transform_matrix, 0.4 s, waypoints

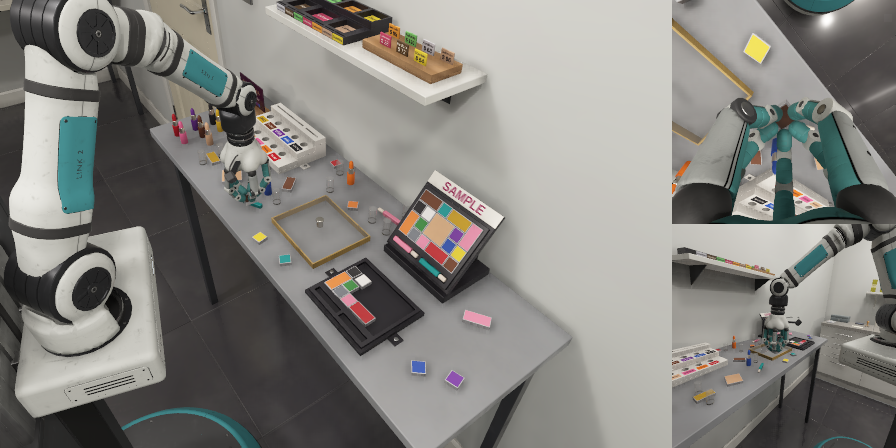R 397 340 88, 0 1 -100, -16 99 1, 15, tips 0 -16 146, 19 -5 147, 8 11 144, -9 14 146, -14 -4 146. Base. Camera 278 -606 826, 25 70 -67, 94 -34 0
matrix: -0.987 -0.160 -0.001 0.397 -0.160 0.987 0.007 0.340 0.000 0.008 -1.000 0.088; gripper: 0.015; thumb: 0.000 -0.016 0.146; index: 0.019 -0.005 0.147; middle: 0.008 0.011 0.144; ring: -0.009 0.014 0.146; little: -0.014 -0.004 0.146
base: 0.000 0.000 0.000

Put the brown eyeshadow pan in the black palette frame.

matrix: -0.983 -0.185 -0.001 0.432 -0.185 0.983 0.003 0.250 0.000 0.003 -1.000 0.086; gripper: 0.000; thumb: 0.000 -0.012 0.144; index: 0.011 -0.003 0.143; middle: 0.007 0.010 0.143; ring: -0.005 0.007 0.142; little: -0.008 -0.003 0.143
